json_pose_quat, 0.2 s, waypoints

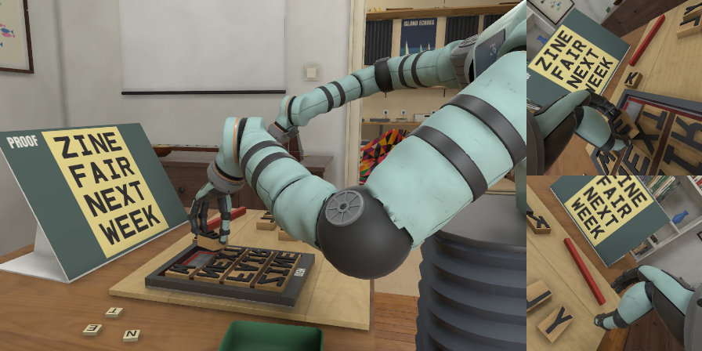R 576 -290 122, -1 0 -100, 99 14 -1, 50, tips 13 8 104, 17 71 105, 3 71 105. L 551 72 81, 0 0 -100, -91 42 0, 39, tips 12 -13 104, 17 -65 106, 3 -66 105. Base. Camera 261 720 313, 28 -94 -17, -96 -29 0
{"right": {"position": [0.576, -0.290, 0.122], "rotation": [0.003, -0.654, -0.756, 0.001], "gripper": 0.050, "thumb": [0.013, 0.008, 0.104], "index": [0.017, 0.071, 0.105], "middle": [0.003, 0.071, 0.105]}, "left": {"position": [0.551, 0.072, 0.081], "rotation": [0.001, 0.539, -0.843, 0.000], "gripper": 0.039, "thumb": [0.012, -0.013, 0.104], "index": [0.017, -0.065, 0.106], "middle": [0.003, -0.066, 0.105]}, "base": [0.000, 0.000, 0.000]}

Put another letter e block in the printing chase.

{"right": {"position": [0.576, -0.291, 0.122], "gripper": 0.051}, "left": {"position": [0.574, 0.100, 0.076], "rotation": [-0.001, 0.658, -0.753, 0.001], "gripper": 0.024, "thumb": [0.013, -0.027, 0.102], "index": [0.017, -0.056, 0.104], "middle": [0.003, -0.061, 0.104]}, "base": [0.001, 0.000, 0.000]}
